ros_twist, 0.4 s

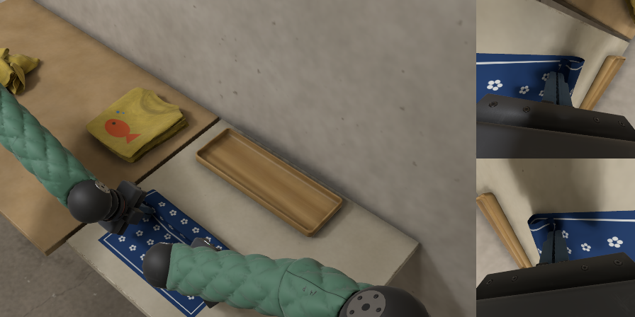R 620 -56 20, 61 1 -79, -79 -1 -61, 2. L 619 169 19, 61 1 -79, 79 1 61, 2. Camera 148 -572 1156, 48 46 -75, 68 -74 -1

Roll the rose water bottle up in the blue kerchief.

right_twist: {linear: {x: 0.000, y: 0.000, z: 0.000}, angular: {x: 0.00, y: 0.00, z: 0.00}}
right_gripper: {position: 0.022}
left_twist: {linear: {x: 0.000, y: 0.000, z: 0.000}, angular: {x: 0.00, y: 0.00, z: 0.00}}
left_gripper: {position: 0.022}
